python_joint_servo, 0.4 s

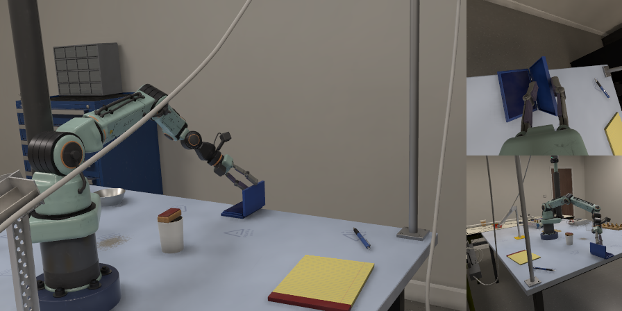R joints -47 73 31 55 59 -1 140, 433 414 836, 74 2 -67, 57 -55 61, 26. Camera 141 -987 1211, 18 96 -20, 98 -19 -6
arm.servo_j([-0.826, 1.282, 0.532, 0.961, 1.029, -0.011, 2.435])
arm.gripper.move(0.026)

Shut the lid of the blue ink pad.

arm.servo_j([-0.946, 1.402, 0.535, 0.793, 1.054, 0.039, 2.456])
